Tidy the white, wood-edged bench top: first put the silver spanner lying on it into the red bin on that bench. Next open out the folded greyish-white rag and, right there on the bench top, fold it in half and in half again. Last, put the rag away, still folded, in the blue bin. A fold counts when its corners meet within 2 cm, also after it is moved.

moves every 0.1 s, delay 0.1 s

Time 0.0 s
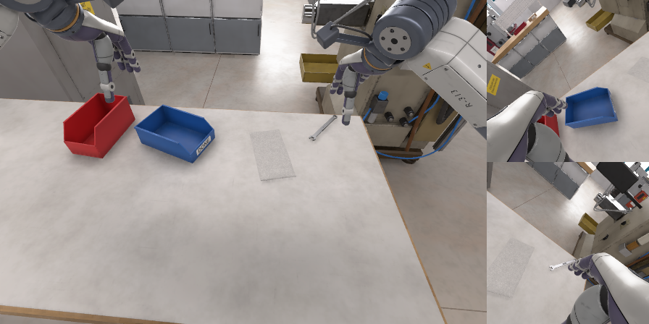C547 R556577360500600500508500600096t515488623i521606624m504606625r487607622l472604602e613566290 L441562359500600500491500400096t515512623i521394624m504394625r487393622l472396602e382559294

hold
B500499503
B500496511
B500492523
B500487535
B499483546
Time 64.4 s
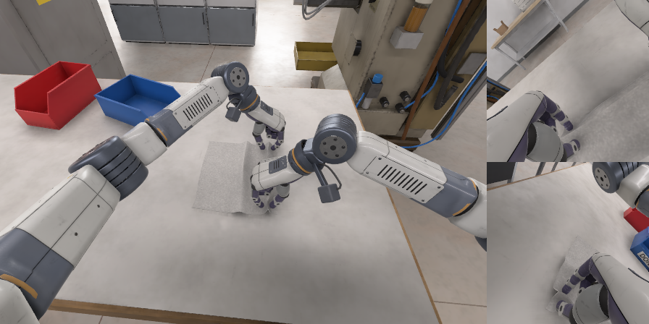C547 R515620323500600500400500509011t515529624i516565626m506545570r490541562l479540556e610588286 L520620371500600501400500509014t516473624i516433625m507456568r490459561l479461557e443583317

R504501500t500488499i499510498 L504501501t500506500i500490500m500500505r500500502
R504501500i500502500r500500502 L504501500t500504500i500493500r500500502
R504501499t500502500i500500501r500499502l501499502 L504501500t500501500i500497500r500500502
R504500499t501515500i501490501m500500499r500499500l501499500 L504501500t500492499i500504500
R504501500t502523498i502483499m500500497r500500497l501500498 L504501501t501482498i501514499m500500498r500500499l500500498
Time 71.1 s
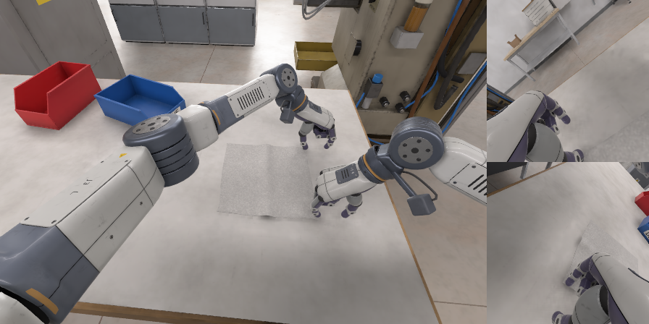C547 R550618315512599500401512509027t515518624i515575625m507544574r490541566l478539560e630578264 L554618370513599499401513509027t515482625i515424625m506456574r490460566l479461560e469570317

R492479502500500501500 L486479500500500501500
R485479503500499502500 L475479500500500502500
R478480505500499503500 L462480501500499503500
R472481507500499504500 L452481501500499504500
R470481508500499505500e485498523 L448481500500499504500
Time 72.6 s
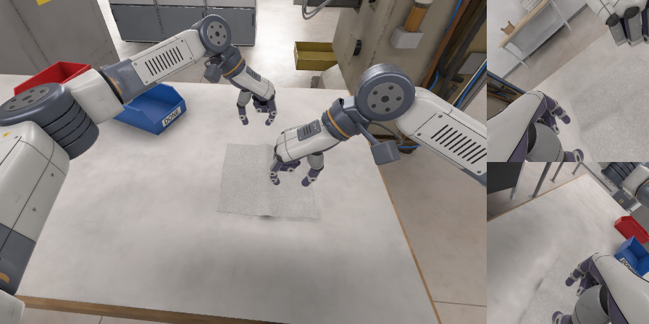C547 R525597321500600500400500506027t515518624i515575625m507544574r490541566l478539560e616575285 L511597371500600500400500506027t515482625i515424625m506456574r490460566l479461560e428559320

R496509501 L504509500
R493515501 L507516500
R491521501501500500500 L508521500
R489525500 L509525500
R488525500 L510526499
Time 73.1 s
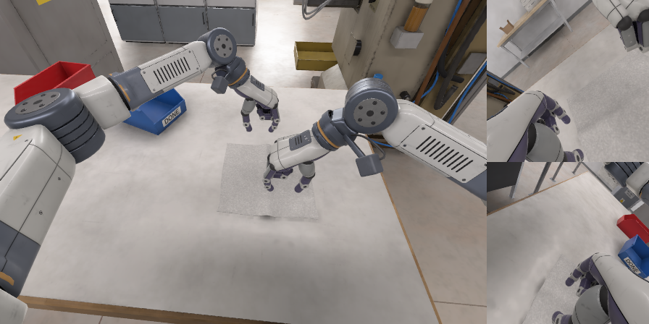C547 R522604322500600501400500506027t515518624i515575625m507544574r490541566l478539560e615578285 L513604371500600500400500506027t515482625i515424625m506456574r490460566l479461560e430561320

R488526500 L511526499
R489525500 L509525499
R491522500 L508522499
R493519500 L506519499e505505500
R496513500 L503513500e503502500
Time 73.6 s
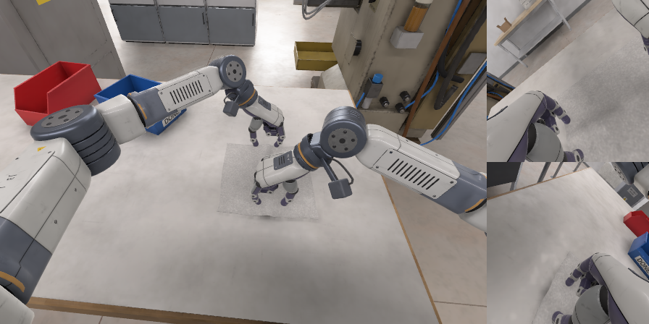C547 R517617322500600501400500506027t515518624i515575625m507544574r490541566l478539560e612585285 L519617370500600500400500506027t515482625i515424625m506456574r490460566l479461560e434568320

R498509500 L501509501
R499506500 L501506500
R500504500 L500504500
R500502500
Ri500501500 Lt501500499
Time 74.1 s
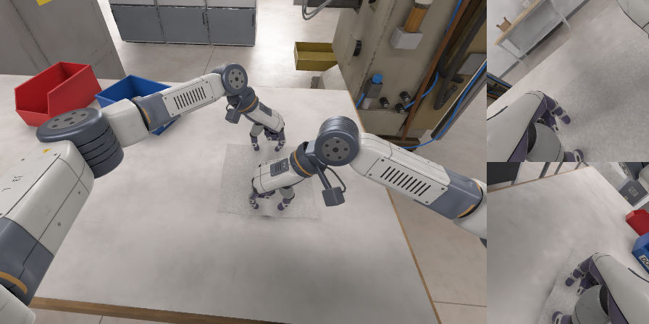C547 R516621322500600501400500506027t515518624i515575625m507544574r490541566l478539560e611587285 L519620370500600500400500506027t515482625i515424625m506456574r490460566l479461560e436570320

hold
Rt500500501
Rt500505500i500496500 Lt500496500i499504500
L500502500500500501500i500504500
Rt500505500i500496500
Rt500504500i500496500 Lt500497500i500505500
Ri500496500 Lt500497500
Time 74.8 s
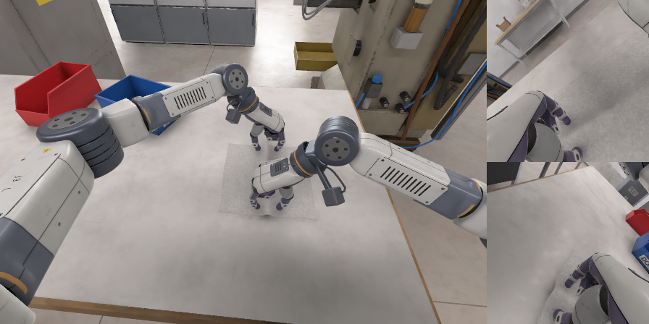C547 R516621322500600501400500506021t515522624i515572625m507544574r490541566l478539560e611587285 L519620370500600500400500506022t515479624i515427625m506456574r490460566l479461560e435570320

Rt500504500i500496500 Li500504500
Rt500504500i500495500 Lt500497500i500505500
Rt500504500 Lt500497500
Rt500504500i500495500 Lt500497500i500505500
Rt500504500i500495500 Lt500502500i500505500
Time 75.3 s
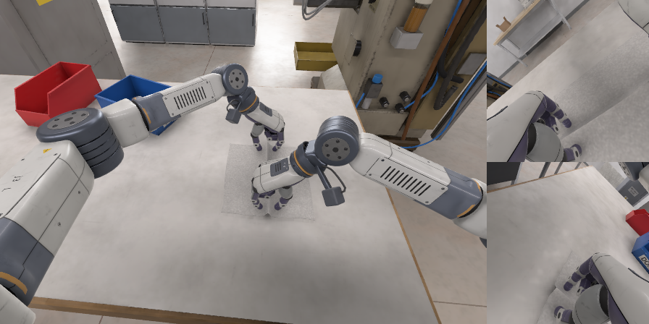C547 R516621322500600501400500506014t515526624i515566625m507544574r490541566l478539560e611587285 L519620370500600500400500506016t515475624i515432625m506456574r490460566l479461560e436570320

Rt500505500i500495500 Li501505500
Rt500505500i500495500 Li501505500
Rt501505500i501495500 Li501505500
Rt501505500i501494500 Li500505500
Rt500505500i501494500 Li500505500
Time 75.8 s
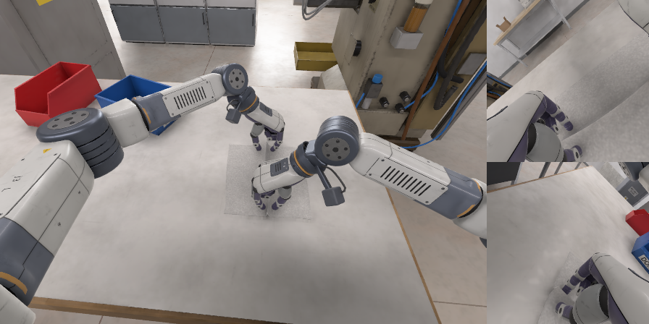C547 R516620322500600501400500506004t515532624i516558626m507544574r490541566l478539560e611587285 L519620370500600500400500506015t515477624i516438626m506456574r490460566l479461560e436570320

Rt500505500i501494500 Li500505500
Rt500505500i501494499 Li501506500
Rt500505500i501494499 Li501506500
Rt500506500i501494499 Li501506499
Li501506499
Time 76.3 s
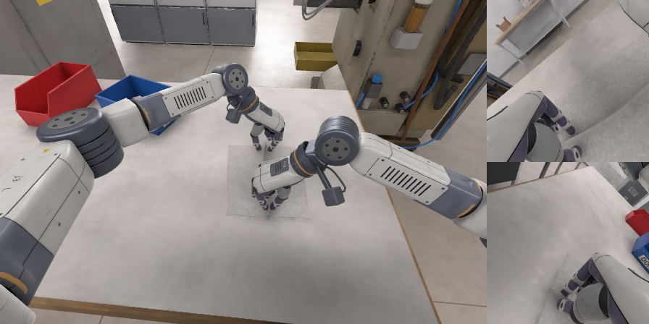C547 R516620322500600501400500506000t515537625i517553626m507544574r490541566l478539560e611587285 L519620370500600500400500506011t515477624i516446626m506456574r490460566l479461560e436570320

Rt501511496i501490496m500500499l501500499 Li501505499
Rt502519493i503482493m500500497r500500497l501500497
Rt503526489i505476489 Lt500495500i500503499
Rt503527490i505476489m500500497r500500497l501500497 Lt501486498i502511496m500500498r500500498l500500498
Rm500500497r500500497l500500498 Lt502478494i504518491m500500497r500500497
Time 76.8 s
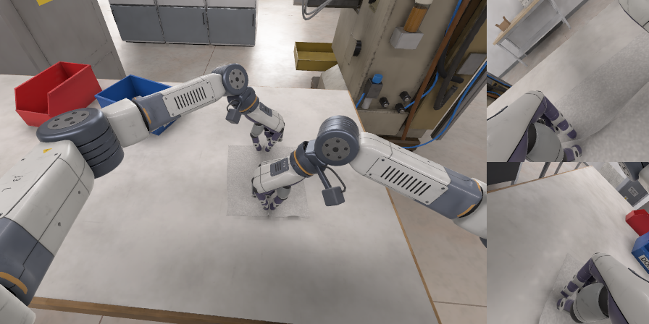C547 R516620322500600501400500506000t515537625i517551626m507544572r490541563l479539557e611587285 L519621370500600500400500506005t515475624i517453624m506456574r490460566l479461560e436570320

Rm500500497l500500498 Lt502478493i503519490m500500497l501500497
Rt503526489m500500497r500500497l500500498 Lt502479494m500500497r500500497
Rm500500497r500500497l500501498 Lm500500497r500500497l501499497
Rm500500497l500501498 Lt502479494m500500497
Rm500500497r500501498l500501498 Lt502479493m500500497r500500497l500500498
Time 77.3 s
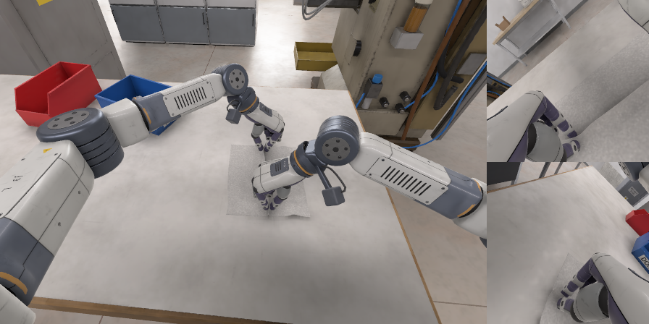C547 R516620322500600501400500506000t515538625i517551626m507544567r490540559l479540553e611587285 L519621370499600500400499506000t515469624i518454624m506456569r491460561l479460555e436570320

Rm500500497r499501498l500501498 Lt502479493m500500497l500500498
Rm500501498 Lm500500497r500499497l500500498
R500499501m500501498r500501499l500501499 L500499500m500500497l500499498
R500495501 L500494500
R500487501r500501499 L499486500m500499498r499499499l500499499
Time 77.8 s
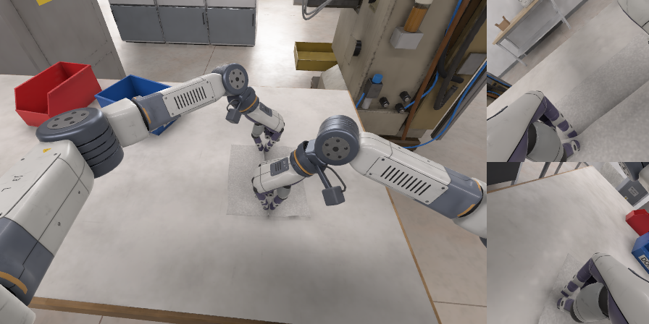C547 R516620322500600501400500506000t515538625i517551626m507545563r490542557l478542551e611587285 L519620370499600500400499506000t515469624i518454624m506456564r491459557l479460552e436569320

R499478500r499501499 L498477499l500499499
R497469500e499484509 L497469499t502479493r499499499
R496465500e498481511 L496464500r500499499
R498462501 L498462500
R501462501 L501462500r500499499
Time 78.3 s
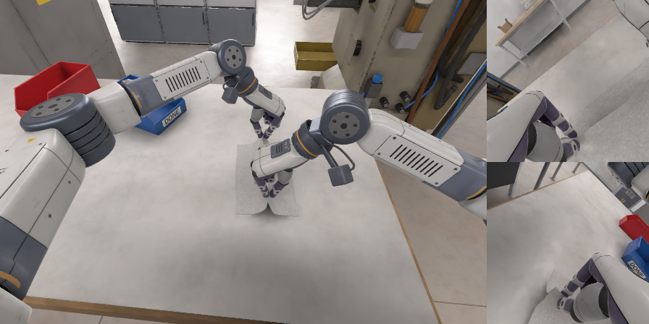C547 R515606322500600501400500506000t515538625i517551626m507545563r489543556l478542551e610581289 L518606370500600500400500506000t515469624i518454624m506455563r490458556l478458551e434563321

R506464500 L506464500
R511467499 L511467500e511480502
R519474499e504491498 L518474499e517482502
R525482499e514491490 L525481498e523487501
R529489499e520492484 L529489498e527492500
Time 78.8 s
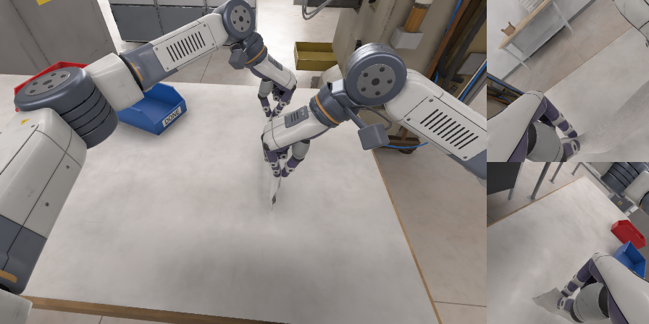C547 R521589322500600501400500506000t515538625i517551626m507545563r489543556l478542551e611573290 L523589370500600500400500506000t515469624i518454624m506455563r490457556l478458551e438554322

R529493499e520494483 L529494499e526494501
R523497498e514499486 L523497499
R515498499e510499490 L515497499
R507499500 L507499500
hold
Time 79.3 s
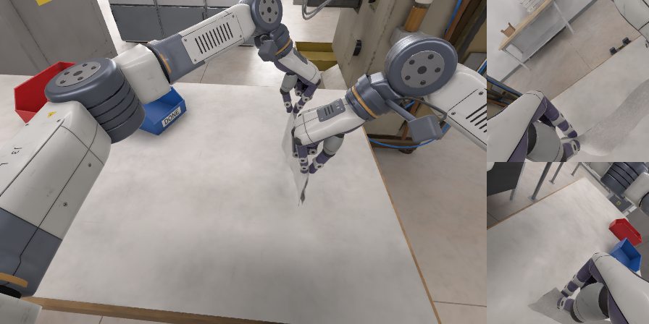C547 R532586321500600501400500506000t515538625i517551626m507545563r489543556l478542551e619570283 L535586369499600500400499506000t515469624i518454624m506455563r490457556l478458551e450551322

hold
hold
hold
hold
hold
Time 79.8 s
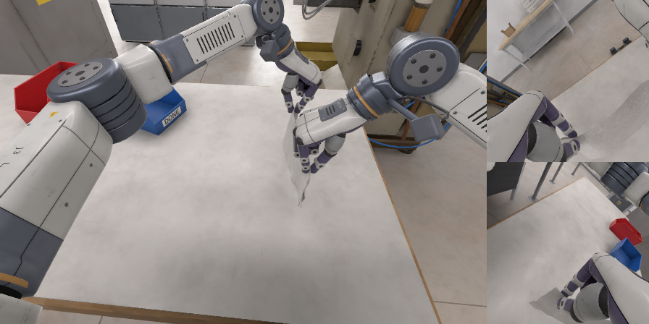C547 R532586321500600501400500506000t515538625i517551626m507545563r489543556l478542551e620570283 L535586369499600500400499506000t515469624i518454624m506455563r490457556l478458551e450551322

hold
hold
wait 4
R497504500500500497500 L498504500500500496500
R494509500499500492500 L495509500500500492500
R489515501499500487500 L489516501499500487500
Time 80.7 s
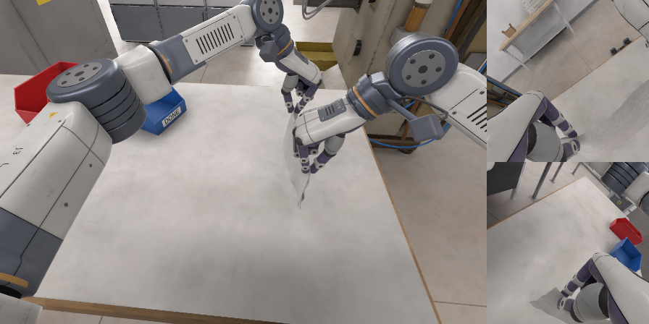C547 R532587321501600501400501506000t515538625i517551626m507545563r489543556l478542551e619570283 L535587369501600500400501506000t515469624i518454624m506455563r490457556l478458551e449552322

R484520501499500483500 L484520502499500483500
R479520501500500485500 L479521502499500485500
R475518501500500489500 L476518501499500489500
R473515501500500494500 L474515501499500493500
R473514501500500496500 L472514501500500496500e474513493
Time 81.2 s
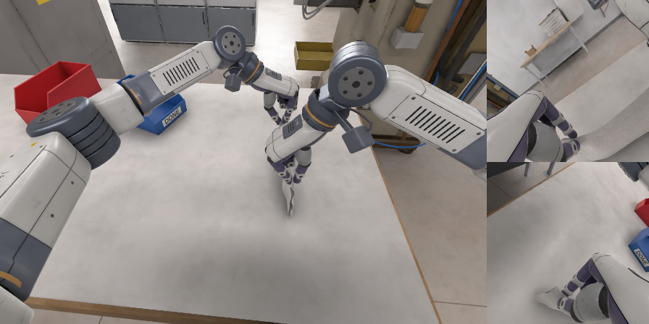C547 R524596321525597499403525505000t515538625i517552626m507545563r489543556l478542551e608568294 L527596369525597499403525506000t515468624i518454624m506455563r490457556l478458551e434567320

R472515501500500497500 L471516501500500497500e476512493
R472517501500500497500 L472517501500500497500e478513492
R473519501500500498500 L473520502499500497500e481514491
R474521502500500498500 L475521501499500498500
R476521501500500498500 L476522501500500498500
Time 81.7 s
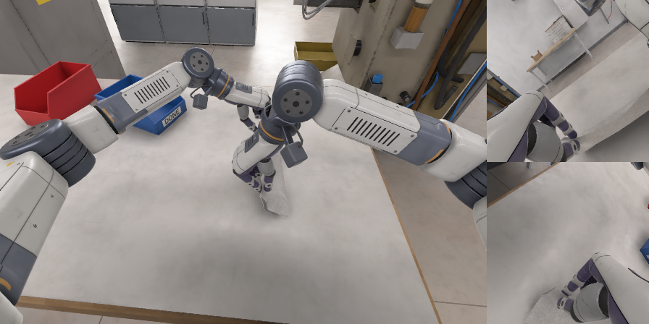C547 R510604322531595499405531505000t515538625i517552626m507545563r489543556l478542551e594571302 L513604370531595498405531505000t515468624i518454624m506455563r490457556l478458551e421574316

R478519501500500497500 L478520501500501497500
R481517501500500497500 L480517502500500497500
R484514501500500497500 L484514501500500497500
R487512500500500498500 L487511501500500497500
R489509500501500498500 L490510500
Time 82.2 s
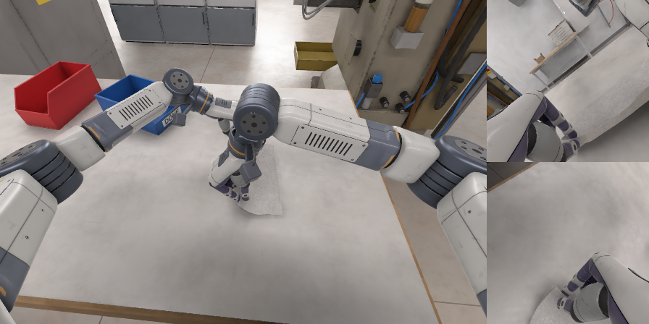C547 R499614323536593498407536505000t515538625i517552626m507545563r489543556l478542551e583574306 L502614371536593498407536505000t515468624i518454624m506455563r490457556l478458551e415581312

R492507500501500498500 L492507500500500498500
R495505501 L495505500
L497503501
hold
hold
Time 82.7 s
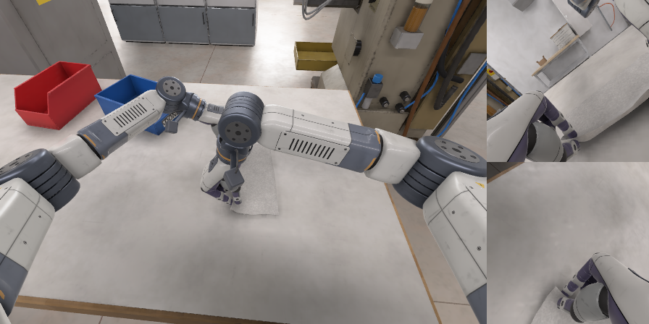C547 R496617323539592499408539506000t515538625i517552626m507545563r489543556l478542551e578575307 L499617371539592498408539506000t515468624i518454624m506455563r490457556l478458551e413584310

hold
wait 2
Rt502522491i504479490m500500501r500500501l500500501 Lt502481494i503517491m500500501r500500501
Rt501509496i501493496m500499505r500499504 Lt501491498i500502498m500501505r500502503l501502502
R499500500t500493499i499510499m500498508r501498508l501499504 Lt500502500i498485501m500502508r500502506l501502505
Rt501486500i499515500m500500506r500499506l501498505 Lt500507501i497479501m500500506r500502509l501502507
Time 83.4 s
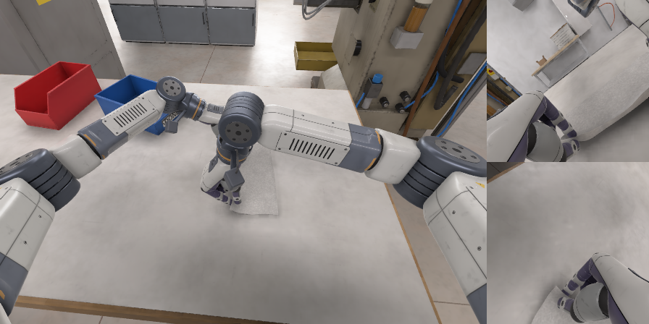C547 R496617323538592499408538505000t515539625i516553626m507544564r490542557l478542552e578575307 L499617371538592498408539506000t515467624i517452624m506456565r490458557l478459551e413584310

Rt501484501i499516500m500500504r500500503 Lt500510501i498479501m500500506l500501506
Rt500491500i499509500r500500502 Lt500506501i499489501m500501503
Rt500498500m499500502r500500502l500500502 Lt500502500i500498500m500500502
Rm499500502 Lm500500501
Rm500500502r500500502l500500502
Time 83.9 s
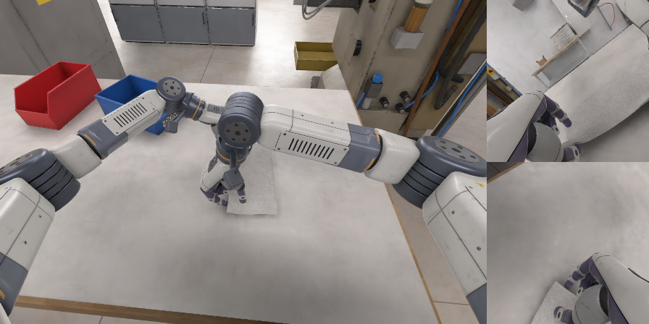C547 R495617323538592499408538506016t515525624i515569625m506544572r490541565l478540558e578575307 L499617371538592498408539506016t515475624i515431625m506457573r490460566l479461559e413584310

Rm500500502r500499501 Lm500500501
Ri500499500 L499500500
Rl501499501
R499499500
R498498500 L499498500
R497495500 L497495500
R497491500 L496490500
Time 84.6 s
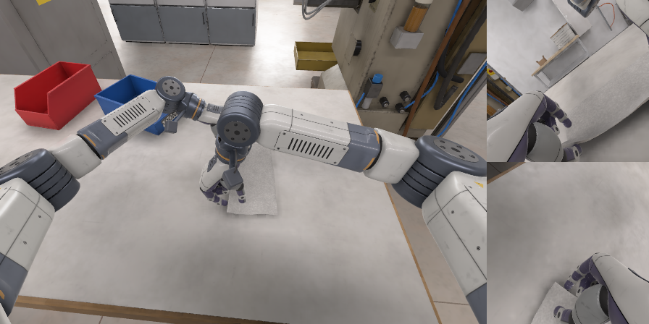C547 R495617323538592499408538505016t515525625i515569625m506543574r490540566l479539560e577575307 L498617371538592498408539506016t515475624i515431625m506457574r490460566l479461559e413584310

R497487500500501500500 L495487499500499500500
R499485501500503501500 L495484498499497501500
R506484503501508504500t500489500i500511500e513492499 L493484495498492504500t500511500i500489500e481485495
R517485506503515507500 L491485490497485508500
R527486508505521510500 L490486485496479511500
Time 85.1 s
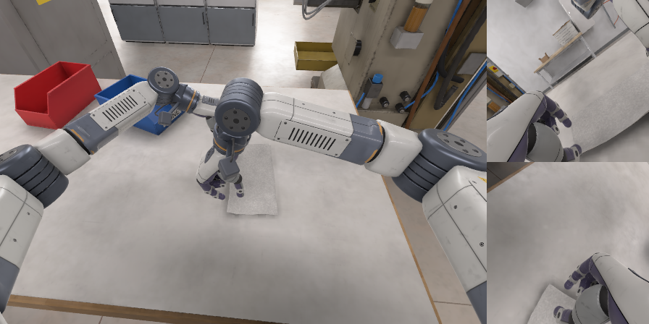C547 R495610324536593497407536511019t515523625i515571625m506544574r490540566l479539560e578571308 L496611370536593499407536500019t515477624i515429625m506457574r490460566l479461559e408580309

R534487508505526513500 L490486482496475513500
R538487509506528514500 L489487480495472514500
R538488510506528514500 L489487480495472514500
R536489510505529513500 L490488481494471512500
R531491510504529512500 L492490482494471508500
